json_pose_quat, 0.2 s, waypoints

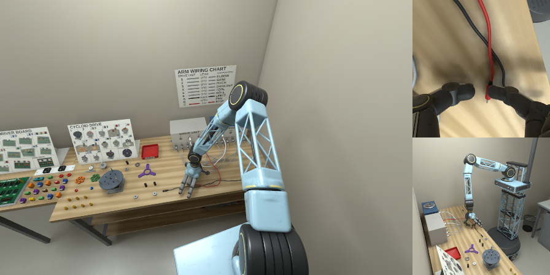R 645 64 18, 0 11 -99, -74 67 7, 19, tips 0 -22 158, 30 124 157, 0 20 160, -30 125 157. Base. Camera 17 178 1075, 67 -22 -71, -31 -95 0
{"arm": {"position": [0.645, 0.064, 0.018], "rotation": [0.024, -0.406, 0.912, 0.049], "gripper": 0.019, "thumb": [0.000, -0.022, 0.158], "index": [0.030, 0.124, 0.157], "middle": [0.000, 0.020, 0.160], "ring": [-0.030, 0.125, 0.157]}, "base": [0.000, 0.000, 0.000]}

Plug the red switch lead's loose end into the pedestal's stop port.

{"arm": {"position": [0.637, 0.064, 0.017], "rotation": [0.024, -0.375, 0.925, 0.056], "middle": [0.000, 0.019, 0.160]}}
